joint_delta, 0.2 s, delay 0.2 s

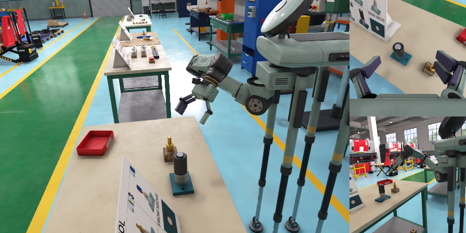R joints 34 110 -54 128 -92 83 65, 584 291 246, 55 45 -71, 63 -78 0, 120. Torso joints 618. Base. Camera 624 1212 702, 1 -90 -44, -100 0 -4

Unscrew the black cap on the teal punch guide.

R349508403310596599762460 T499 B500500500
